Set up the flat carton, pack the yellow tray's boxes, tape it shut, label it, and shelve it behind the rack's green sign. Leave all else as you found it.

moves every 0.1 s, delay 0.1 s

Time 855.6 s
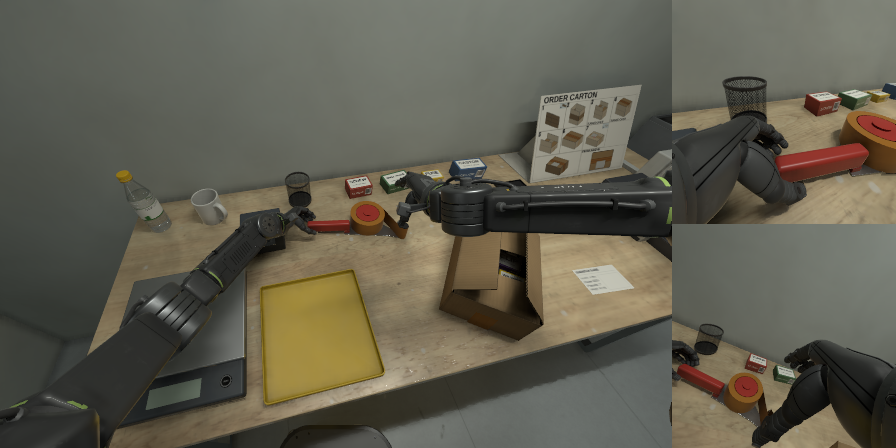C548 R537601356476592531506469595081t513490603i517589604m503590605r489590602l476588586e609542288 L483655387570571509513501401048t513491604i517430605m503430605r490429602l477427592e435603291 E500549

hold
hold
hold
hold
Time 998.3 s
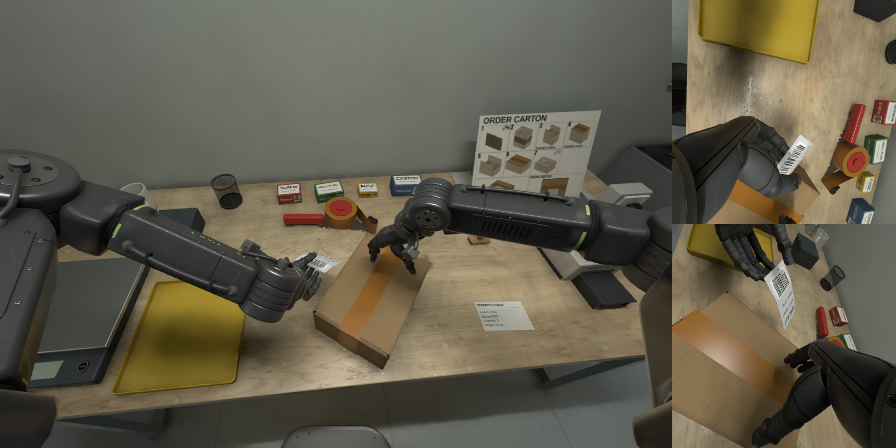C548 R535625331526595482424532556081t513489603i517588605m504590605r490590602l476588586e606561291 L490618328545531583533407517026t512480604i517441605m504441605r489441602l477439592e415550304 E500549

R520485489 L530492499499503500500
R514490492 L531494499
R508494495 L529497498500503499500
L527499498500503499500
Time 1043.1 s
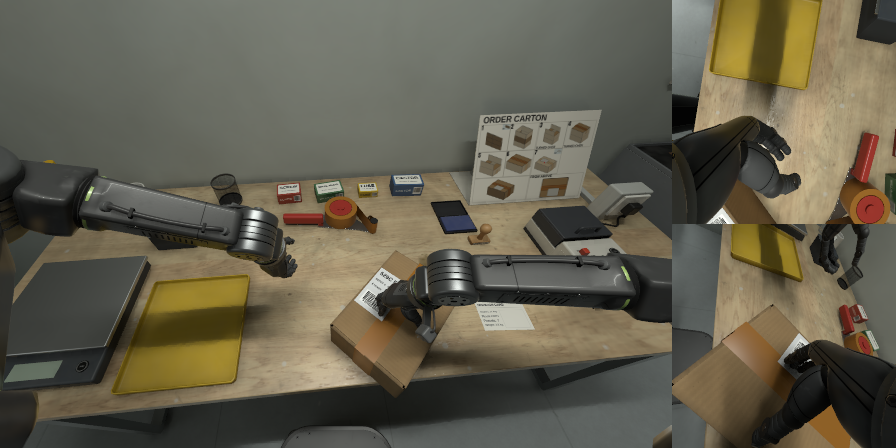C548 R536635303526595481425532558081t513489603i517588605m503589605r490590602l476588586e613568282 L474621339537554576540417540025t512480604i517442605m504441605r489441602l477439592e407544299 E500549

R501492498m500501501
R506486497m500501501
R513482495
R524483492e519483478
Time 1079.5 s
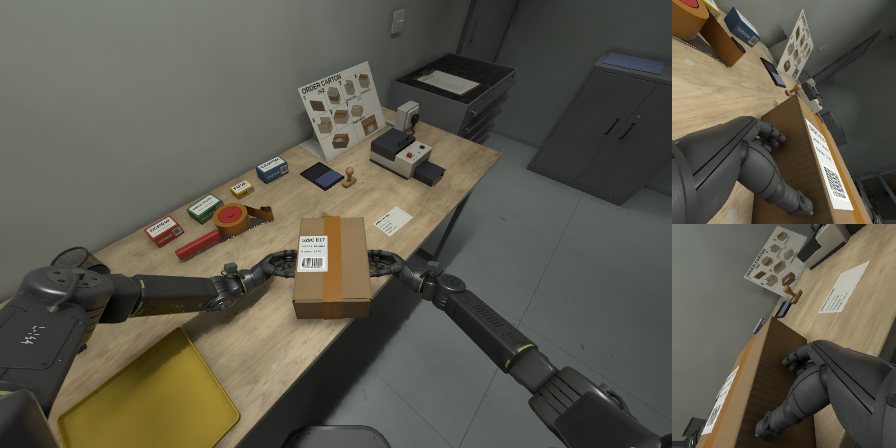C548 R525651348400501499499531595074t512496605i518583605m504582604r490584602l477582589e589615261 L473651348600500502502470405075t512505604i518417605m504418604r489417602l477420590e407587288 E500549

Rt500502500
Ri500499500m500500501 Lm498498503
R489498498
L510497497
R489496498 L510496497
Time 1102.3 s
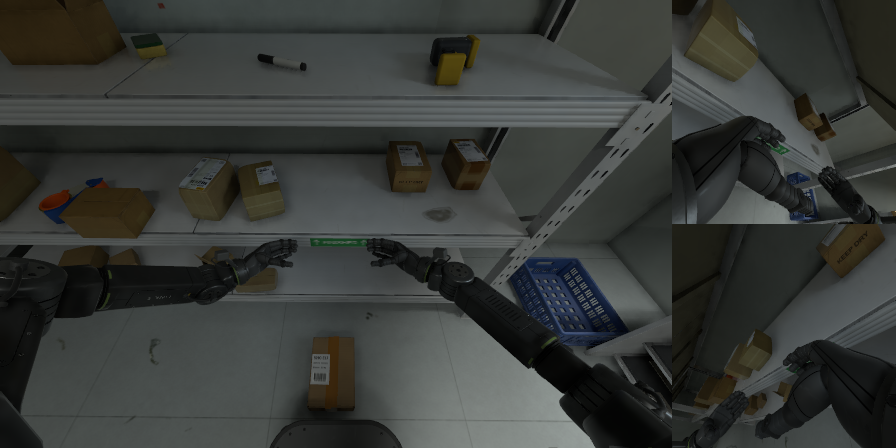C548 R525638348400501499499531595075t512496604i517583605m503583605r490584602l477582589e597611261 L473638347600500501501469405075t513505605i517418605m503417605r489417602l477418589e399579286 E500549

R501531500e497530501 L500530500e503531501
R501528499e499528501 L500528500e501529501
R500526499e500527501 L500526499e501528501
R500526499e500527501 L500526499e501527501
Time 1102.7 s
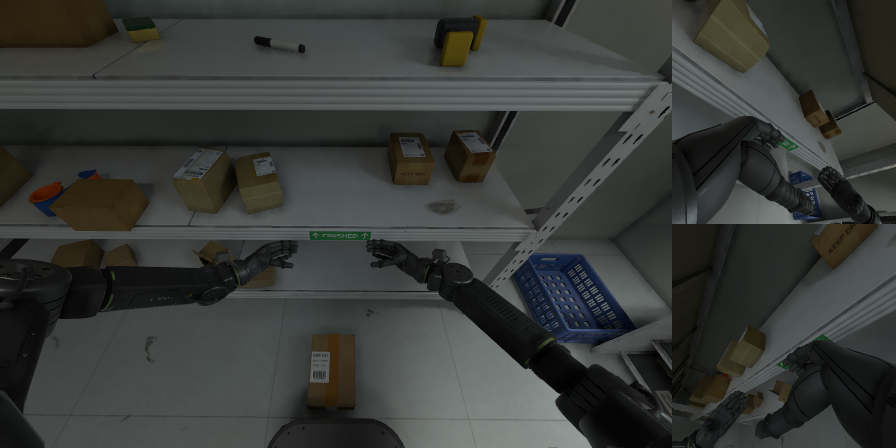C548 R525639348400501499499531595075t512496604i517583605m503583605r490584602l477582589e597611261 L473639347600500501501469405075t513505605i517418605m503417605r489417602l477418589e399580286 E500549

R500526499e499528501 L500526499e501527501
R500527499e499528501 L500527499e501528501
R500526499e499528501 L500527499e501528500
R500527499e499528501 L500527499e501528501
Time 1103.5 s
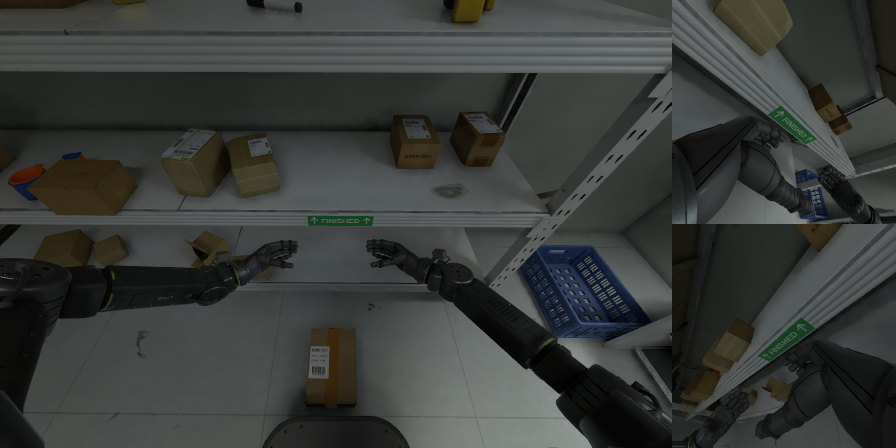C548 R525639348400501499499531595075t512496604i517583605m503583605r490584602l477582589e597611261 L473639347600500501501469405075t513505605i517418605m503417605r489417602l477418589e399580286 E500549

R500526499e500527501 L500526499e501527501
R500527499e499528501 L500527500e501528501
R500527499e500528501 L500527500e501528501
R500528500e499529501 L500528499e501529501
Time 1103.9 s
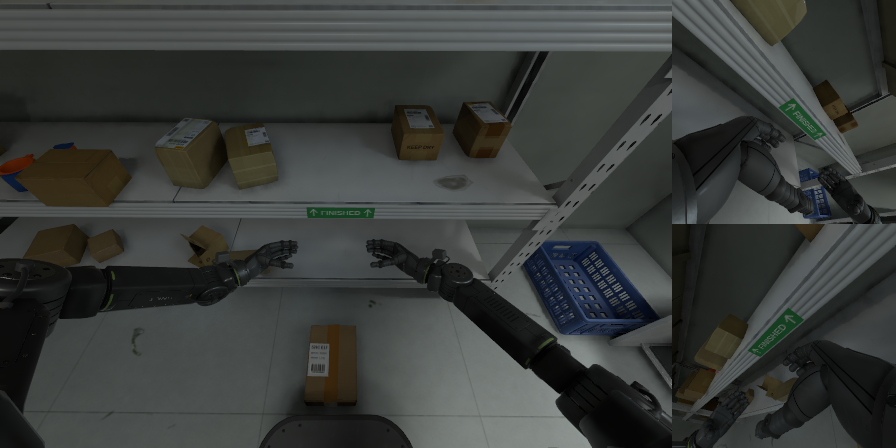C548 R525640348400501499499531595075t512496604i517583605m503583605r490584602l477582589e597611261 L473639347600500501501469405075t513505605i517418605m503417605r489417602l477418589e399580286 E500549

R500527500e500528501 L500527499e500529500
R500527499e500528501 L500526499e500528500
R500527499e499528500 L500527499e501529500
R501527499e499528500 L500527499e501528501
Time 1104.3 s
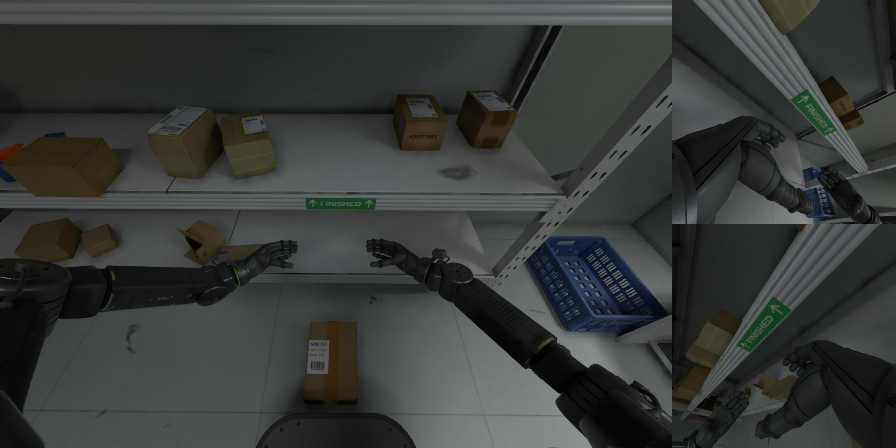C548 R525639348400501499499531595075t512496604i517583605m503583605r490584602l477582589e597611261 L473639347600500501501469405075t513505605i517418605m503417605r489417602l477418589e399579286 E500549

R501528500e499528501 L500528499e502529501
R500527499e500527501 L501527500e501528501
R500527499e499528501 L501527500e501528501
R500527499e499528500 L500527500e501528501
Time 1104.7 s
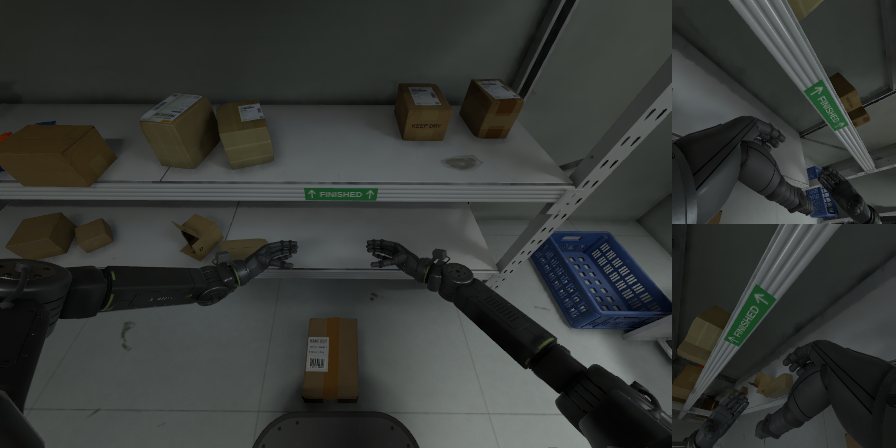C548 R525640348400501499499531595075t512496604i517583605m503583605r490584602l477582589e597611261 L473639347600500501501469405075t513505605i517418605m503417605r489417602l477418589e399580286 E500549

R500527500e499528501 L500527499e501528501
R500527500e499528501 L500527499e500528500
R500526500e500527501 L500526499e500528500
R500526499e500528500 L500527499e501528500
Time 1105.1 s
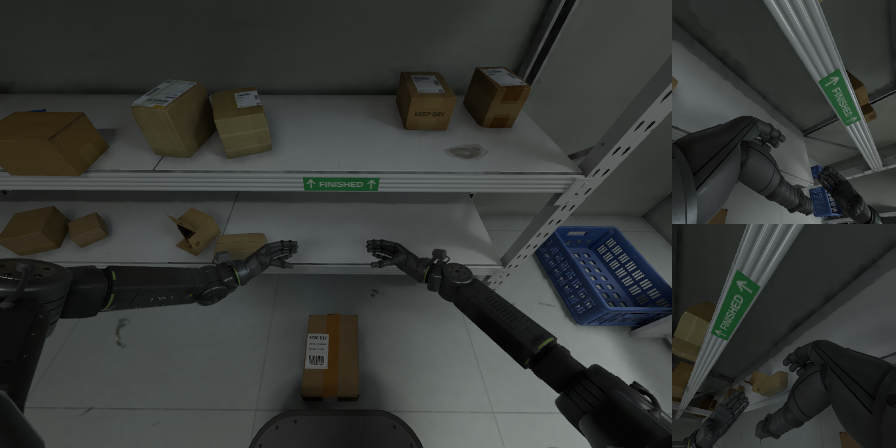C548 R525640348400501499499531595075t512496604i517583605m503583605r490584602l477582589e597611261 L473639347600500501501469405075t513505605i517418605m503417605r489417602l477418589e399580286 E500549

R500527499e500528500 L500527499e501528501
R500527499e500528500 L500527500e501528501
R500527499e500528501 L500526500e500528500
R500527500e500528501 L500527500e500528500
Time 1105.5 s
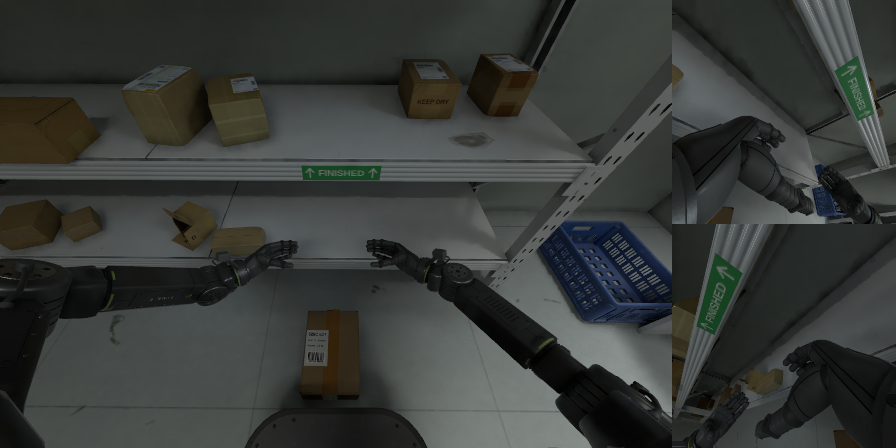C548 R525639348400501499499531595075t512496604i517583605m503583605r490584602l477582589e597611261 L473639347600500501501469405075t513505605i517418605m503417605r489417602l477418589e399580286 E500549

R500527500e500528501 L500527499e500528500
R500526500e500528501 L500526499e500528500
R500524499e502526501 L500523499e499526500
R500520499e503524501 L500520500e498523500
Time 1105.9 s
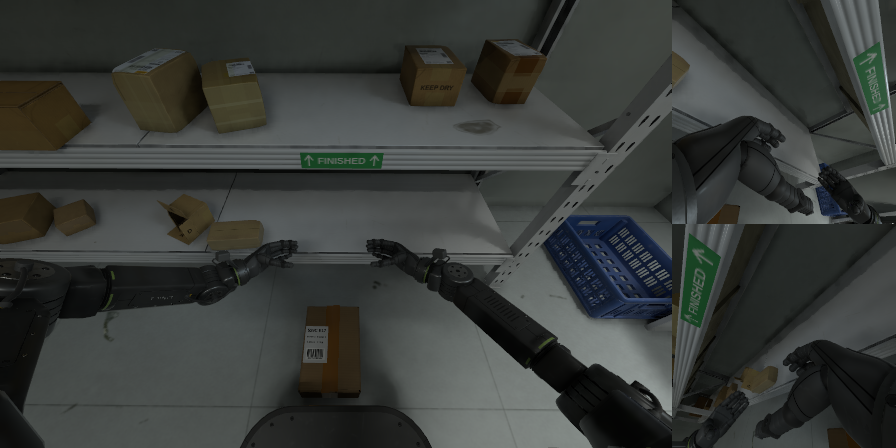C548 R525639348400501499499531595075t512496604i517583605m503583605r490584602l477582589e597611261 L473639347600500501501469405075t513505605i517418605m503417605r489417602l477418589e399579286 E500549

R500516499e502519501 L500516500e499519500
R500511500 L500512500
R500507500e500508501 L500507499e501508500
hold
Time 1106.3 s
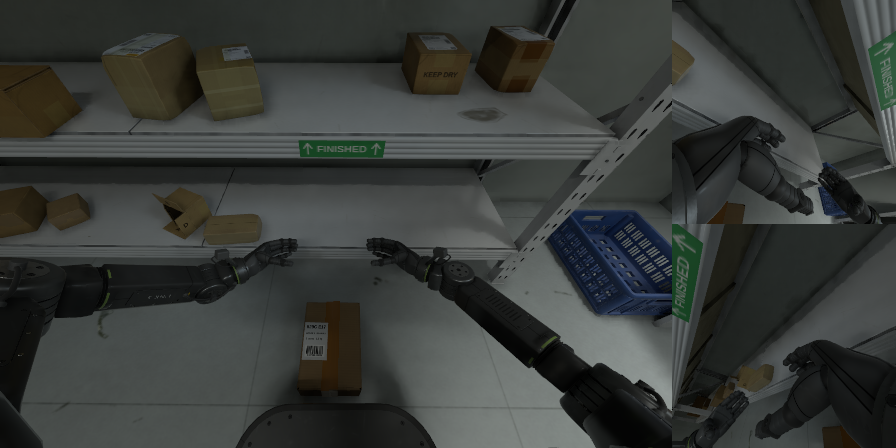C548 R525638348400501499499531595075t512496604i517583605m503583605r490584602l477582589e598609261 L473638348600500501501469405075t513505605i517418605m503417605r489417602l477418589e398578286 E500549

hold
hold
hold
R500501499 L500501500
R500504499e499506500 L500505500e501506501
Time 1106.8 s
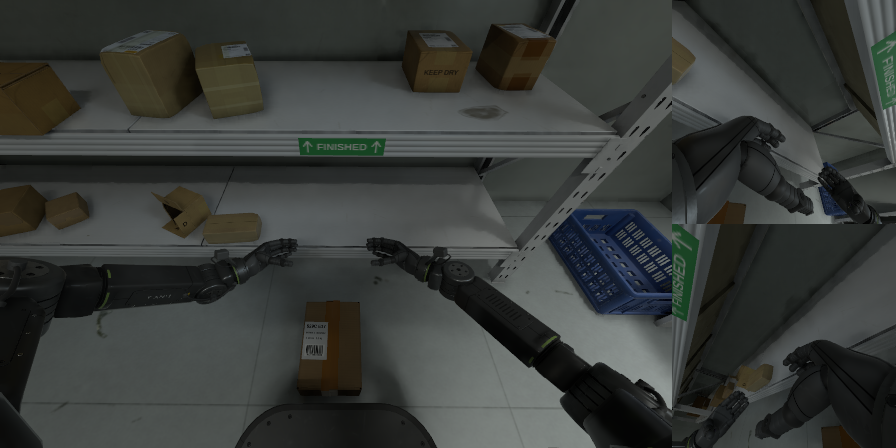C548 R525638348400501499499531595075t512496604i517583605m503583605r490584602l477582589e598609262 L473637348600500501501469405075t513505605i517418605m503417605r489417602l477418589e398577286 E500549

R500511499e499512500 L500511499e501512500
R500519500e499520500 L500519499e501520500
R500526500e498525500 L500525499e501526501
R500532500e496530500 L500532500e504531501
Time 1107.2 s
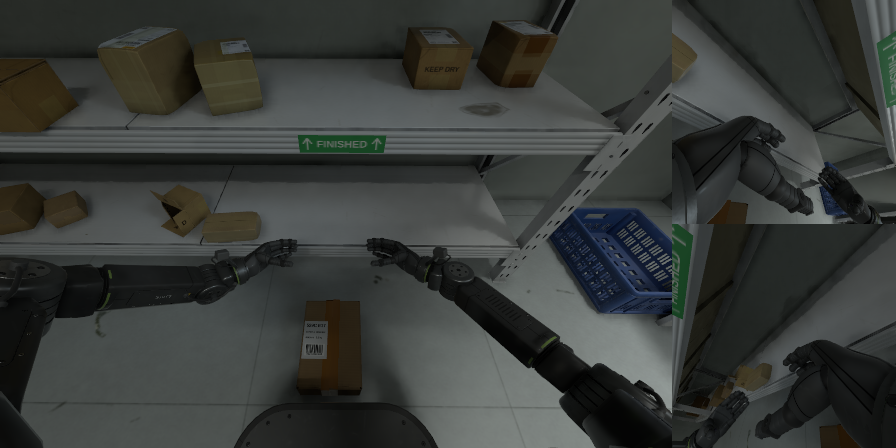C548 R525638348400501499499531595075t512496604i517583605m503583605r490584602l477582589e598611261 L473638348600500501501469405075t513505605i517418605m503417605r489417602l477418589e398579286 E500549

R500531500e497530500 L501531500e503531501
R500531499e497530500 L500531500e503531501
R500527499e500528500 L500527499e501528500
R500526499e500527500 L500526499e500527500
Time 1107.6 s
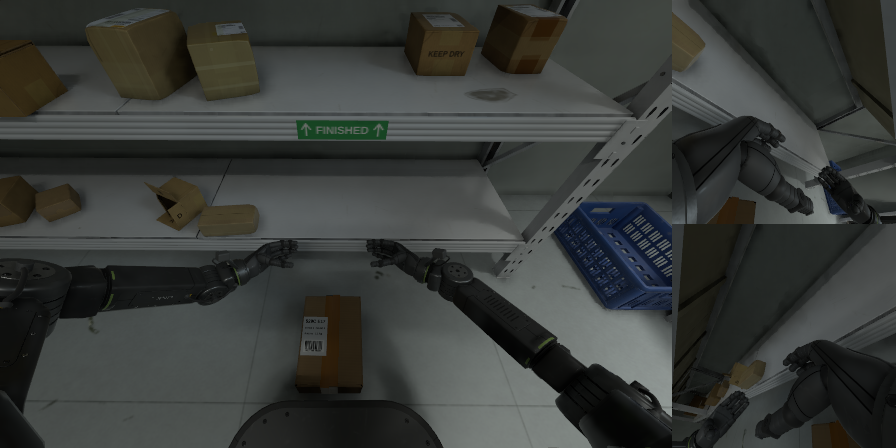C548 R525640348400501499499531595075t512496604i517583605m503583605r490584602l477582589e597611261 L473639348600500501501469405075t513505605i517418605m503417605r489417602l477418589e399580286 E500549

R500526500e500527500 L500526499e501527500
R500527500e499527500 L500527500e501528501
R500527500e499528500 L500527500e501528501
R500527499e500528500 L501527500e501528501
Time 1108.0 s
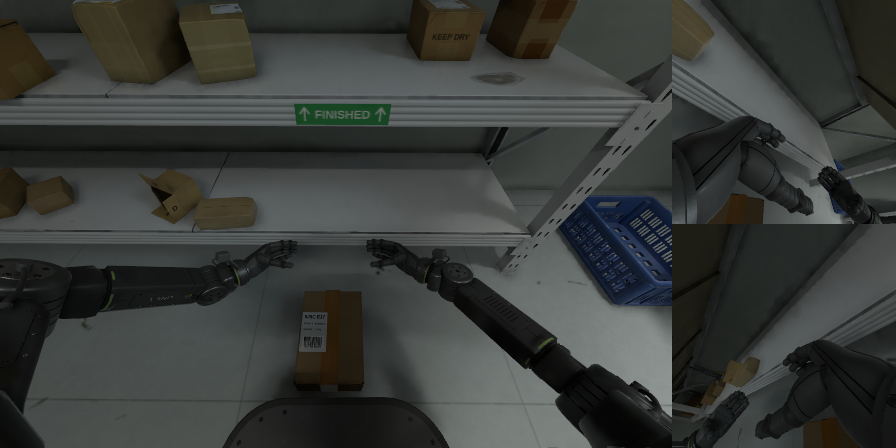C548 R525640348400501499499531595075t512496604i517583605m503583605r490584602l477582589e597611261 L473639348600500501501469405075t513505605i517418605m503417605r489417602l477418589e399580286 E500549

R500526499e501527500 L501526499e500528500
R500526499e500527501 L500526499e500528500
R500526500e500527501 L500526500e500527500
R500527500e500528501 L500527500e501527501
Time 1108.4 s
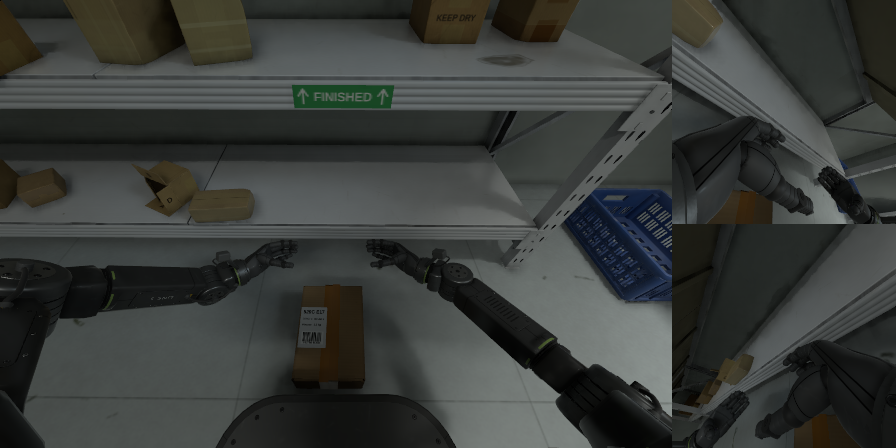C548 R525639348400501499499531595075t512496604i517583605m503583605r490584602l477582589e597611261 L473639347600500501501469405075t513505605i517418605m503417605r489417602l477418589e399580286 E500549

R500526500e500528501 L500526500e500528500
R501523500e502526501 L500523500e498525500
R501517500e503520501 L500517500e497520499
hold
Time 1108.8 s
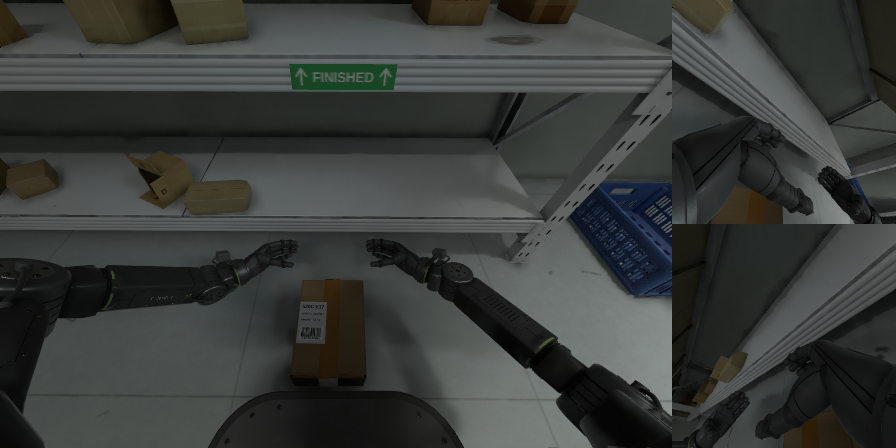C548 R525639348400501499499531595075t512496604i517583605m503583605r490584602l477582589e598610261 L473639348600500501501469405075t513505605i517418605m503417605r489417602l477418589e399579286 E500549

hold
hold
hold
R503505494 L496506495
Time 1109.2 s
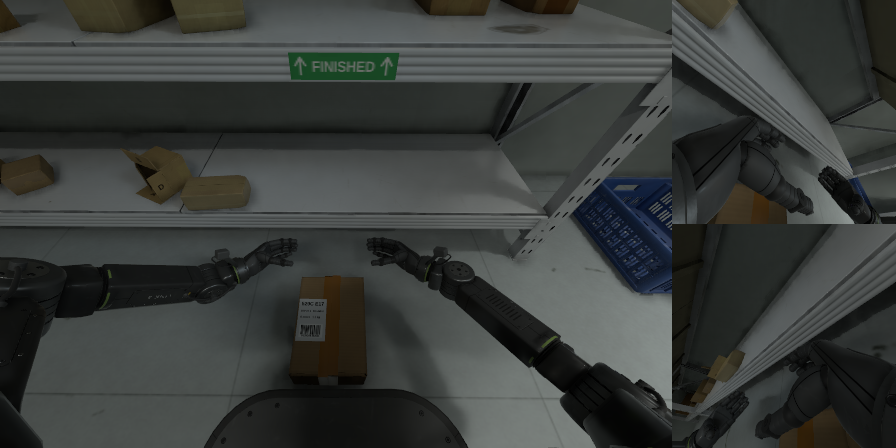C548 R525638348400501499499531595075t512496604i517583605m503583605r490584602l477582589e598609262 L473638348600500501501469405075t513505605i517418605m503417605r489417602l477418589e398577286 E500549

R507511488 L492512491500501500500
R511519480500501500500 L488520485
R514526475 L485526482500502500500
R515531472500502501500 L484530478500502500500
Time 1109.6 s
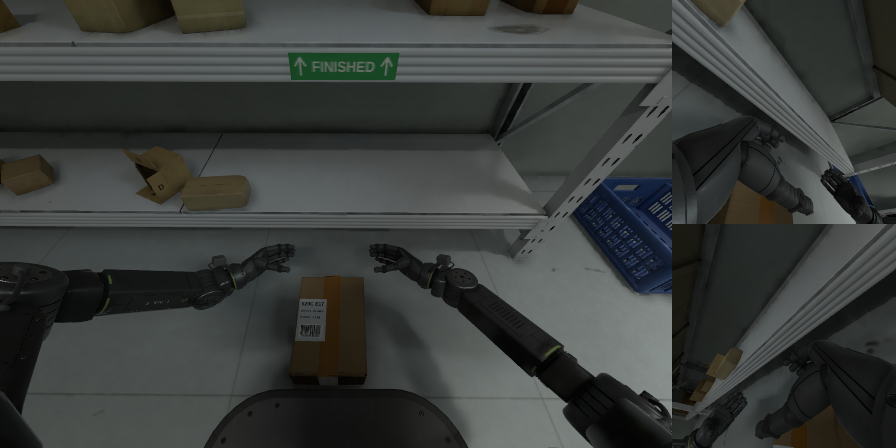C548 R528643343400501499500532595075t512496604i517583605m503583605r490584602l477582589e598611256 L470643344600500500500469405075t513505605i517418605m503417605r489417602l477418589e398580285 E500549

R515533471 L485530476500503499500
R512533472501501501500 L488531474
R509532472501501501500 L492531472500502499500
R504532472 L495532472501502500500
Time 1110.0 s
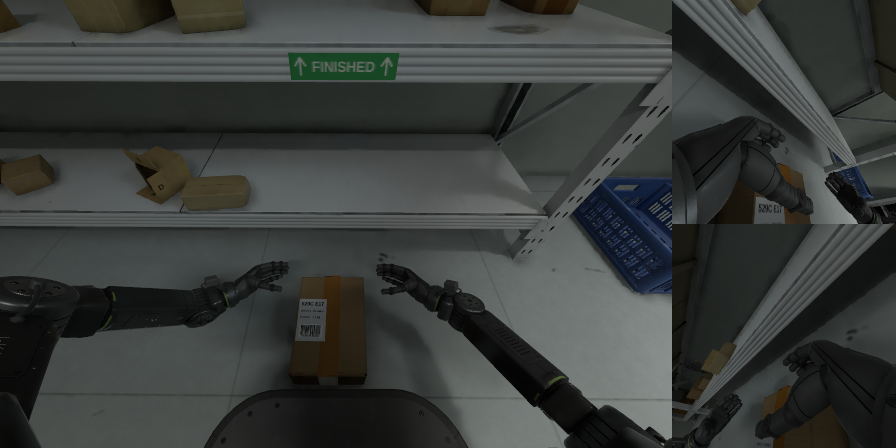C548 R533654334400500501501531595075t512496604i517583605m503583605r490584602l477582589e595616247 L466653336600499498498469405075t513505605i517418605m503417605r489417602l477418589e399586282 E500549

R501532471 L496533472
R498533470500501500500 L498534471
R497534470 L500535470
R497535469 L502535470
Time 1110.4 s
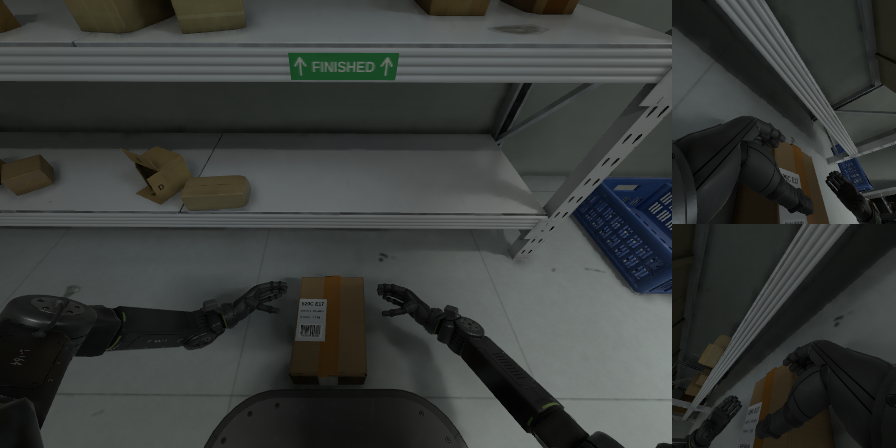C548 R533665325400500502502531595075t512496604i517583605m503583605r490584602l477582589e590619241 L465664326600499496496470405075t513505605i517418605m503417605r489417602l477418589e402593279 E500549

R497535470 L502535471
R498532473 L503532474
R497529477 L503529477
R496524484 L505525484
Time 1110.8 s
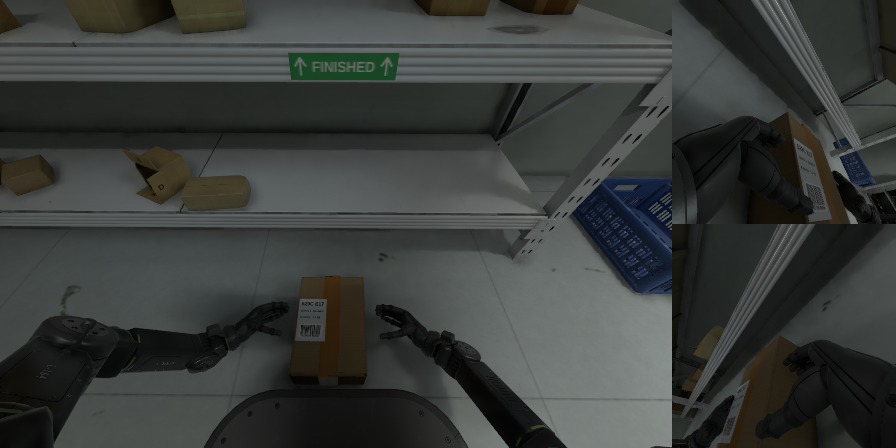C548 R532675316400500502502531595075t512496604i517583605m503583605r490584602l477582589e584622237 L466675318600499496496470405075t513505605i517418605m503417605r489417602l477418589e408602275 E500549

R494520490 L507521489
R492517494 L509517494
R490514496 L510515496
R490510498 L510511497
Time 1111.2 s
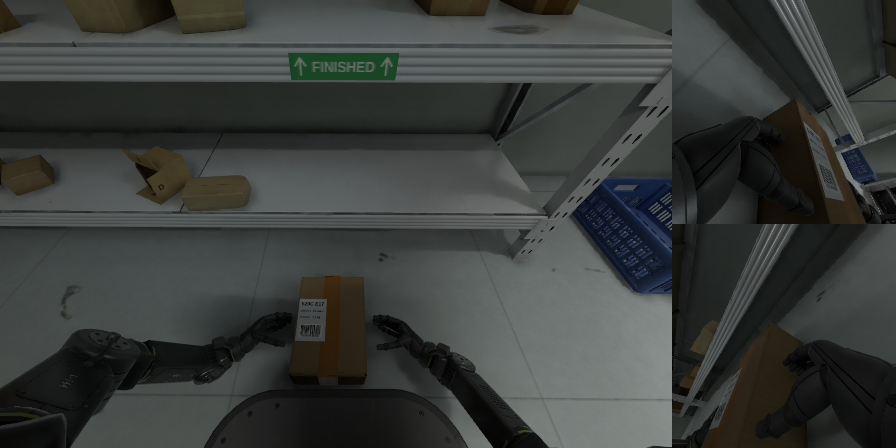C548 R530682313400499502502531595075t512496604i517583605m503583605r490584602l477582589e579624238 L468682315600499496496470405075t513505605i517418605m503417605r489417602l477418589e413608273 E500549

R492506499 L508506498
R495503500 L505503499
R497501500
L501500500
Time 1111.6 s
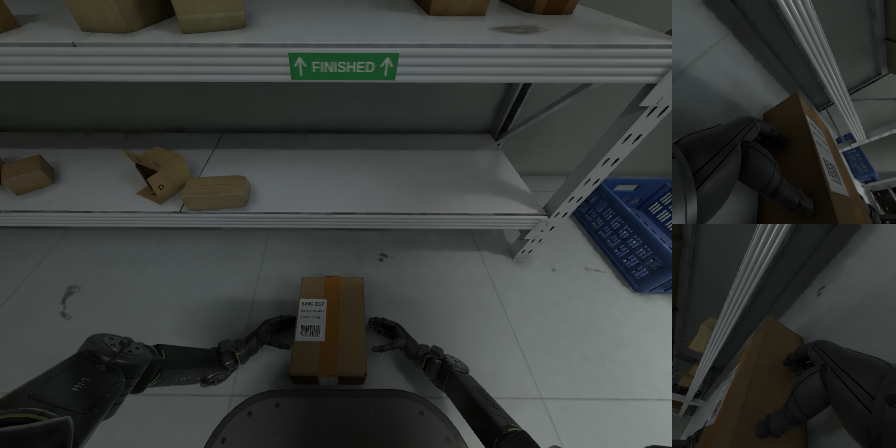C548 R528684313400500502502531595075t512496604i517583605m503583605r490584602l477582589e577625239 L470684314600499496496470405075t513505605i517418605m503417605r489417602l477418589e416609273 E500549

hold
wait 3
R501500501 L500499501
hold
hold
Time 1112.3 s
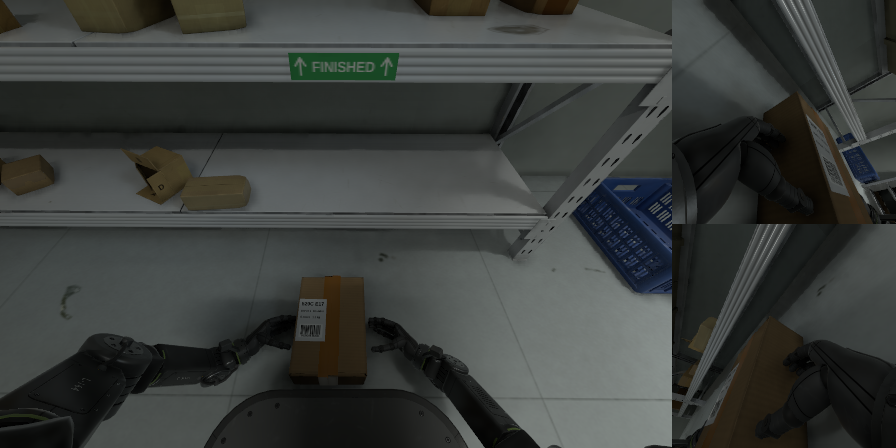C548 R528684313400500502502531595075t512496604i517583605m503583605r490584602l477582589e577625239 L470684314600499496496470405075t513505605i517418605m503417605r489417602l477418589e416609273 E500549

R500500500
R500500500
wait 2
R498500501 L501500500
R496500501 L503500501
R494500502 L505499502
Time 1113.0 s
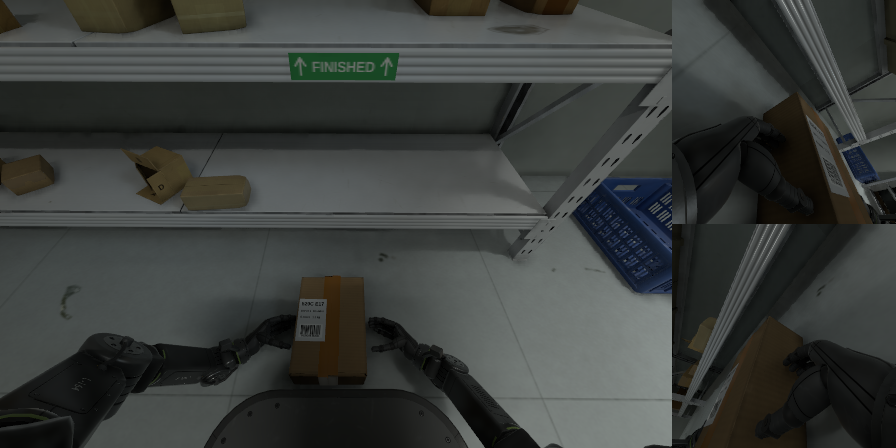C548 R527684313400500502502531595075t512496604i517583605m503583605r490584602l477582589e576625240 L470684314600499496496470405075t513505605i517418605m503417605r489417602l477418589e416609273 E500549

R493500503 L507499503
R493500503 L508499502
R494500502 L508499501
R494500501 L508499500
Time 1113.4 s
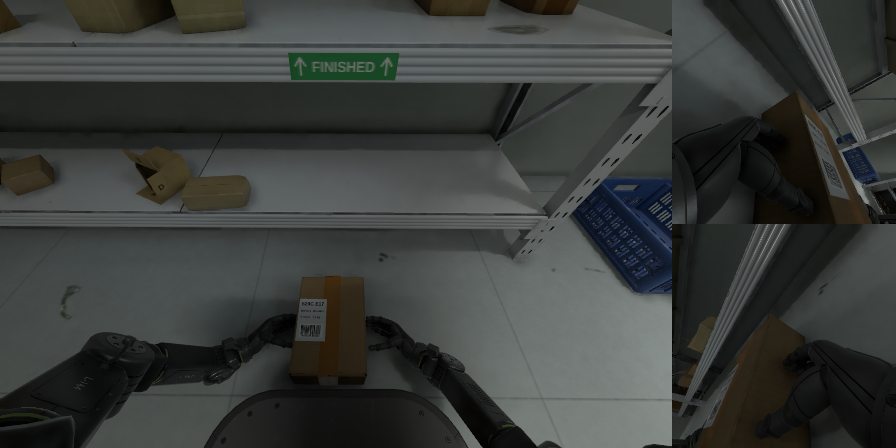C548 R525684314400500502502531595075t512496604i517583605m503583605r490584602l477582589e575625241 L472684315600500497497470405075t513505605i517418605m504417605r489417602l477418589e417609273 E500549

R494500501 L508499499
R493499500 L509499499
R492499500 L510499499t500499500
R491499499m500502501e501500504
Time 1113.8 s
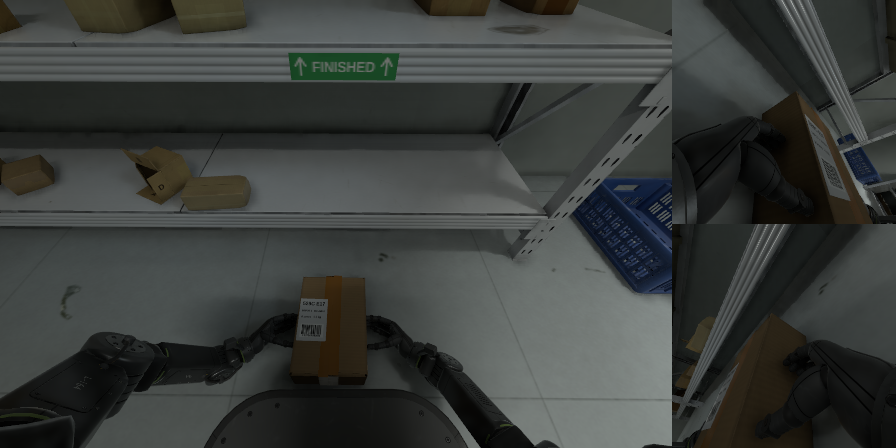C548 R525684314400500503503531595074t512496604i517583605m504582604r490584602l477582589e575625240 L473684315600500497497470405075t513506605i517418605m504418604r489417602l477418589e416609273 E500549

R491500499m499502502 L510499500t500498500
L511499500m499499501
R491499498 Lt500497500m499498502
Ri500499501m499503503
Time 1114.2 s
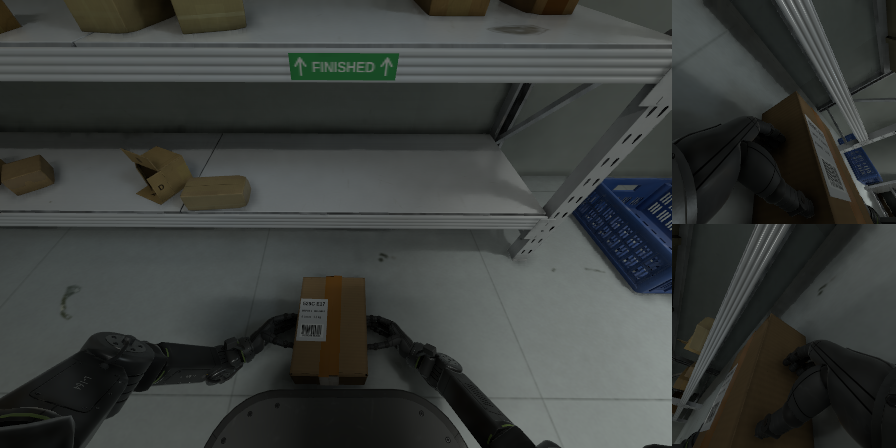C548 R525684315400501504504531595075t513495604i517583605m504582604r490584602l477582589e576625240 L473684316600501497498470405076t512507604i517418605m503418604r489417602l477418589e417609273 E500549

Lt500495501i500499500
Lm499497502
Rm498503503 Lt500494501m499496502
Lm499496503
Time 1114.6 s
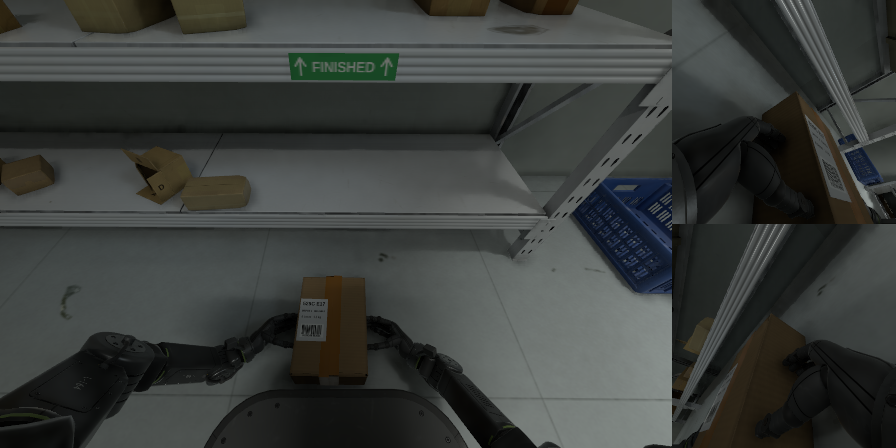C548 R525684314400501505505531595074t513496604i517583606m504582605r490584602l477582589e576625240 L473684316600501498498470405077t512507604i517417605m503419604r489417602l477418589e416609273 E500549

Lt500493502
L511498499t500493502m499495503
R490498499m497504502 Lt500493502
R490497499 L512496499t500492502
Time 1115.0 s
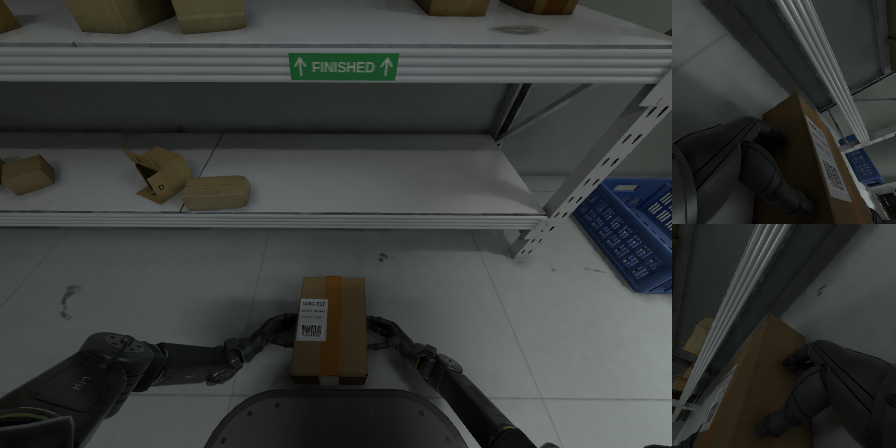C548 R525684314400501505505531595074t513496604i517583606m504582605r490584602l477582589e576625240 L473684316600501498499470405075t513506604i518417605m503418605r489417602l477418589e416609273 E500549

R490495499 L512494499m499494501
R490493499i500500499m497504502 L513492499
R490491498e499501497 L513491499
R490489498m499501502 L513489499500502498500t503496500m501497501e498494508
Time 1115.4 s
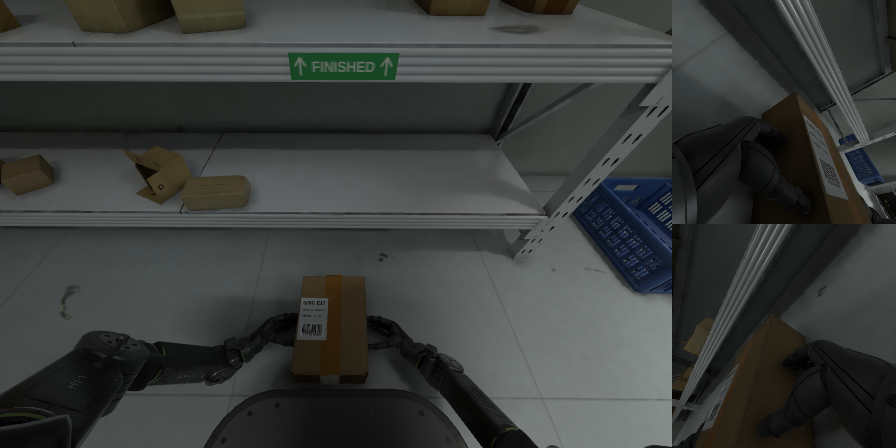C548 R525683314400502505505531595074t510498605i517582605m501587606r490584602l477582589e577625238 L473682315600501498498469405073t510501605i518417605m501414605r489417602l477418589e414608274 E500549

R489486499t503497500i500501500m500499502 L512488499t504498500
R489485500m501496501 L512486499m503500501
R489484500t506496500 L511485499t507501500m503502501
R489483501t507497500m502492502 L511483500t509503500m503504501
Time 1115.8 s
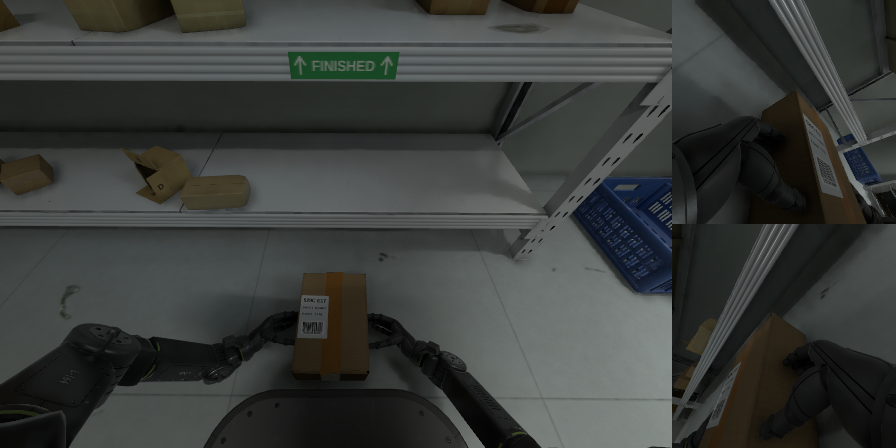C548 R525679314400502504504531595078t508496604i518583605m500590605r490584602l477582589e579624236 L473679315600501497498469405072t507499605i518417605m502412605r489417602l477418589e411605275 E500549

R490482501t509498500m502490502 L510481501t510504500m503505502
R490482501m503489502 L510481502t511504500m503506502
R489484501t510499500m503488501 L510484501t510504500m502507502
R490488500m503485502 L510488500m502509502
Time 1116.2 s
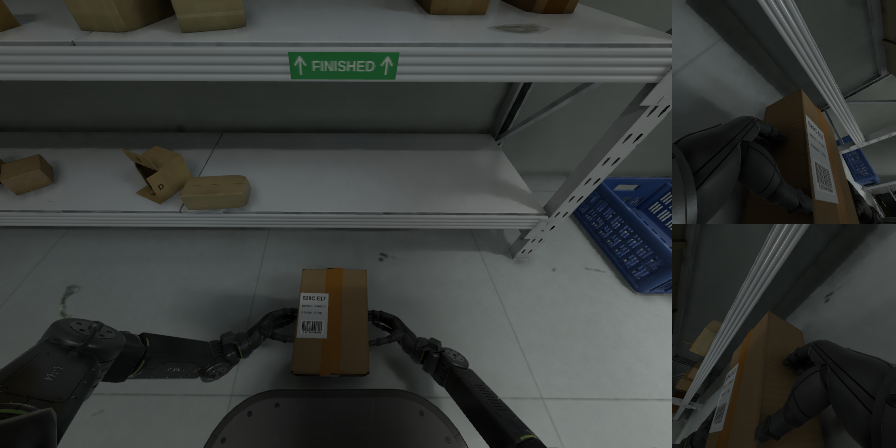C548 R525674315400502505505531595081t516494604i517583605m500591605r490584602l477582589e582623234 L473674316600501498499469405078t517504605i517416605m503409604r489417602l477418589e407601276 E500549

Rt499502501m504483502 Lt498501500m503512502
Rt496502500i501501500m504482501 Lt495500500m503514502
Rt495502500m504482501 Lt494499500i501501500m503515502
Rm504481501 Lm503516502
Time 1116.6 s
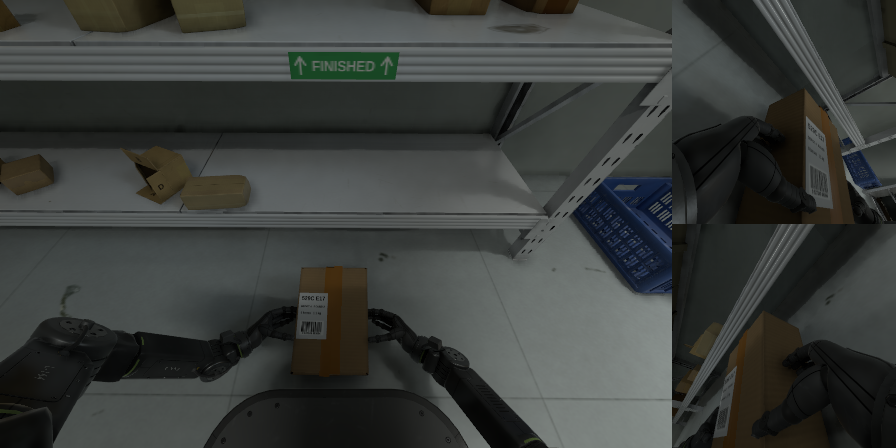C548 R525673315400502505506531595076t514496605i517582606m503587604r490584602l477582589e583623233 L474673316600501499500468405078t514505605i517417605m502410604r489417602l477418589e406600276 E500549

Ri501502500m503483501 Lt498500500m503517502
Rm502484501 Lm503517502
Ri501503499m502484501 Li500498500m503518502
R490497499501495502500m501485501 L509497499m503518502
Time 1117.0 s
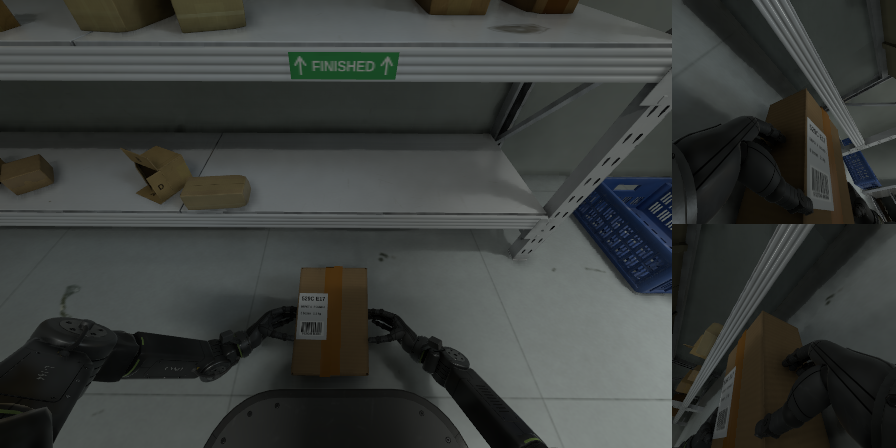C548 R525673315400501505505531595074t513496604i518581606m505583605r490584602l477582589e582623233 L473673316600501499500469405076t513505605i518419606m503413604r489417602l477418589e406600276 E500549

R491498500501494503500 L508497500501505497500i500497500m502519502
R491499500500493503500i500503499m500490502 L508498500501507497500
R492500501500492504500m500493502 L507498501500509496500
R493501501500491504500m500495503 L507500502500509496500i500501500m501512502
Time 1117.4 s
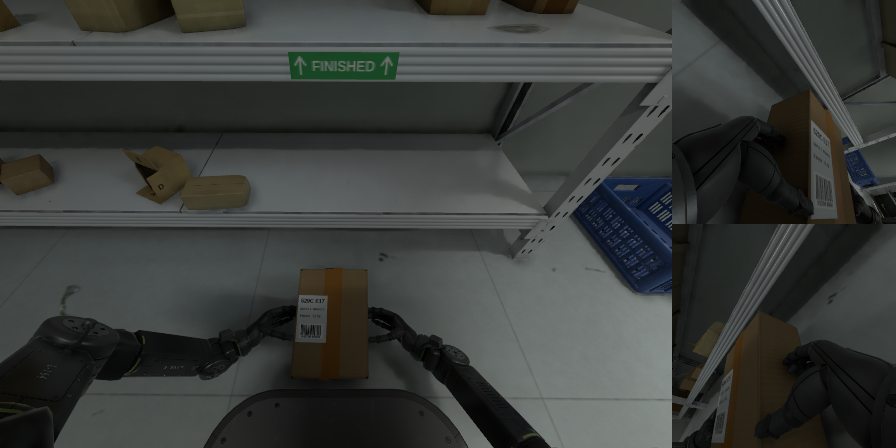C548 R525673315400500502502531595072t513496604i518585605m505575604r490584602l477582589e583623235 L473673317600500496497469405074t513505604i518416606m504420605r489417602l477418589e407600277 E500549

R494501502501491504500m499496503 L508501503500509496500m501510502
R495502503500492503500i500499500m499499503 L509503503501508496500m501508503
R495504505m499501503 L510504505m501506503
R496506508i500498501m499504503 L512505506m500503503
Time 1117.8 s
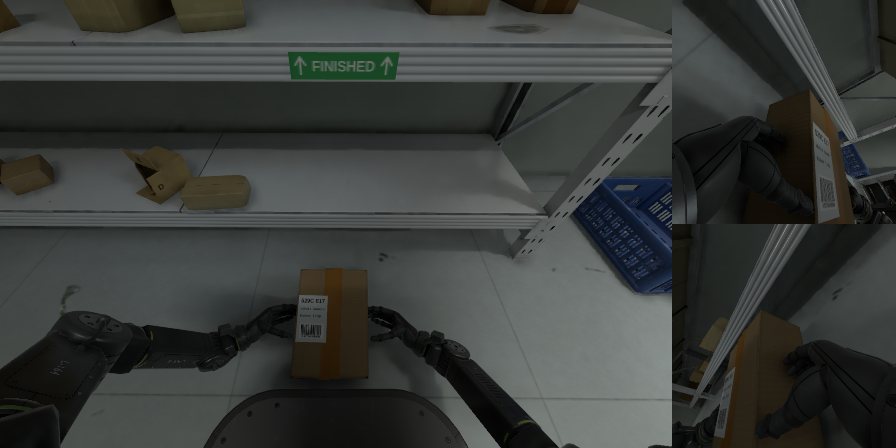C548 R526675317400498496495531595070t513496604i518584605m504572605r490584602l477582589e582623240 L472675318600498490490469405071t513505605i518417606m504425605r489417602l477418589e411602278 E500549

R496508511m499507503 L514506509m501500502
R496509513m499511503 L515506511500503498500m501496502
R496509514m499513502 L515507512m502493502
R494508514m499515502 L513507512m502491502
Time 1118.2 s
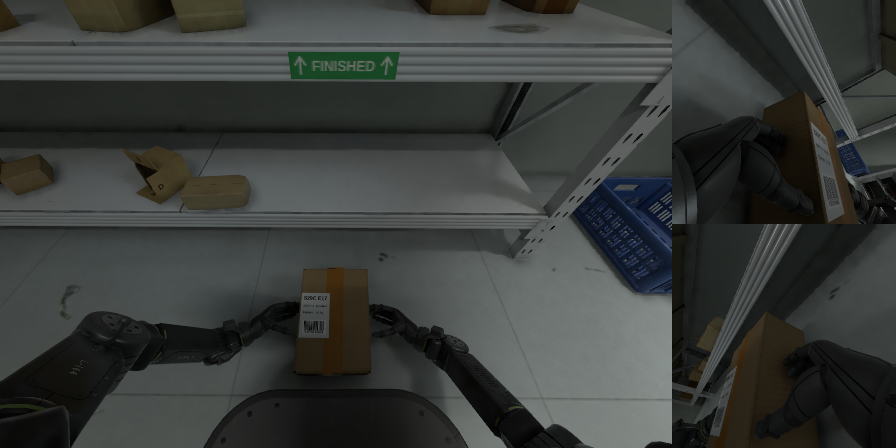C548 R528678320400498495495532595070t513496604i518584605m503573605r490584602l477582589e579623247 L474678322599498489489469406070t512505605i518417605m503426605r489417602l477418589e416605279 E500549

R493508512m500516501 L513507510m502490502
R492508509m500515501 L512508508m503491502
R491508506m501510501 L512508506m503494502
R491507504 L511507505
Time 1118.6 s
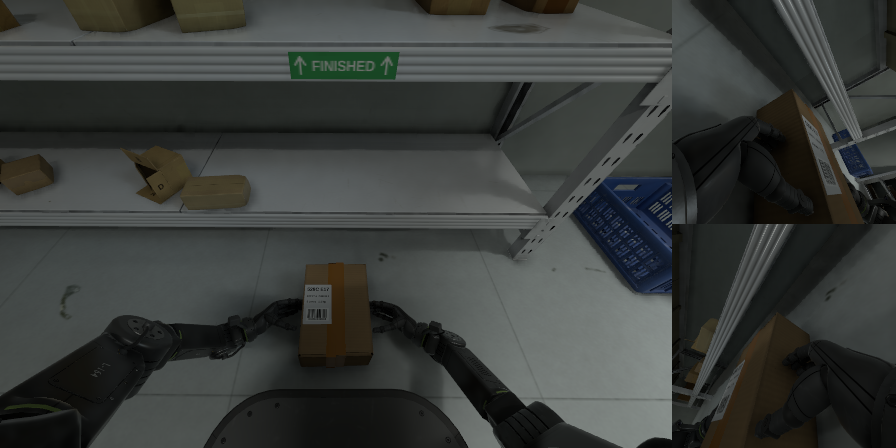C548 R528682324400498496495531595078t513496604i518583605m504589605r490584602l477582589e575623253 L474681326599499490490469406078t512505605i518417605m502412605r489417602l477418589e424609278 E500549

R491507502m499501502 L511506503m504503502
R491506500m498501502 L511504501m503504502
R492504499m497501502 L510503499m501502502
R493503498 L508501498m500501502
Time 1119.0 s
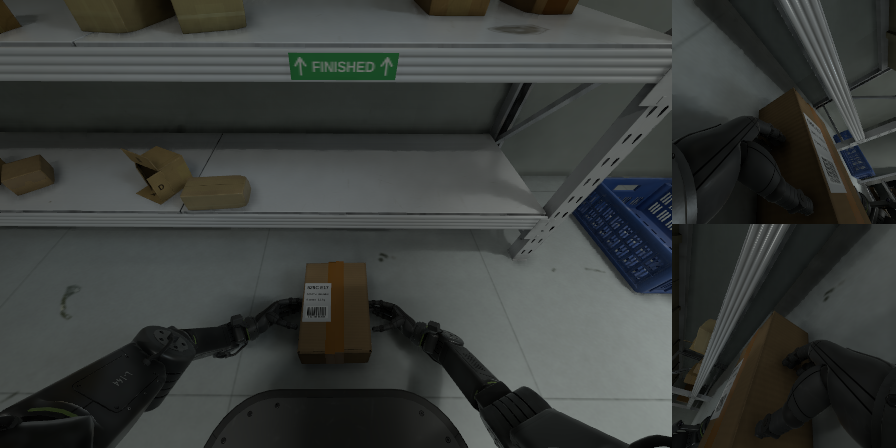C548 R528684326400498496496530595076t513496604i518583606m508586606r490584602l477582589e572623258 L474684327599498490490469405075t512505605i518417605m507417605r489417602l477418589e432614276 E500549

R496501499500497501500m495501501 L506500498500502498500m498499502
R499500499499498501500m494501501 L503498498m497499502
R502499499499500500500m494500501 L500498498500500499500m496498502
R504499498500501500500m494499501 L499498497500499500500m495498502
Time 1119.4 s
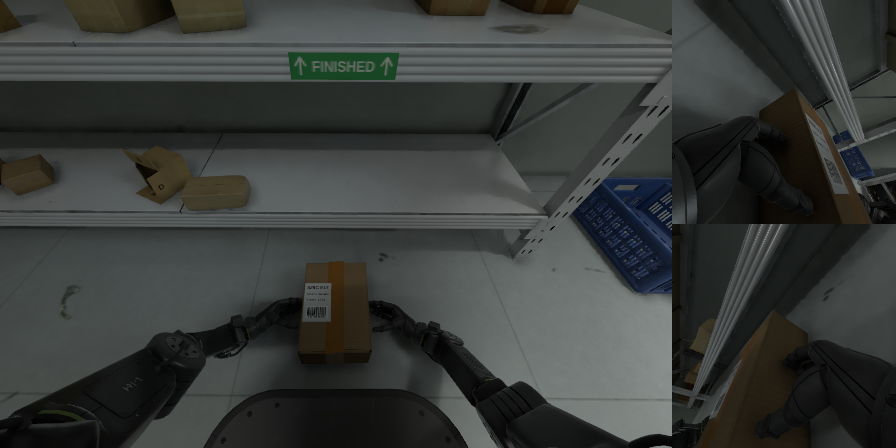C548 R529684325400498496495530595076t513496604i518583606m504587606r490584602l477582589e571623258 L474684327600498490490470405074t512505605i518417606m507418606r489417602l477418589e433615275 E500549

R504499498501502500500m495498500 L499498496501498500500m496498501
R503499497503503499500m499497499 L499498495502497501500m497499500
R501500495503504499500m502498499 L499498493504497501500m498500499
R500501492504505499500m502498499 L499499491504496501500m500501499
